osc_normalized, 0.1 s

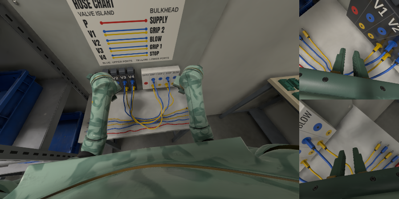R 443 -241 176, 43 -20 -88, -55 -83 -8, 18. L 439 167 181, 44 20 -88, 55 -83 8, 18. Base. Camera 100 -8 635, 53 -6 -84, -12 -99 0

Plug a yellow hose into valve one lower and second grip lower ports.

[-0.036, -0.055, -0.084, 0.024, 0.014, -0.166, 0.67, -0.046, 0.146, -0.051, -0.022, 0.020, 0.166, 0.67, 0.000, 0.000, 0.000]
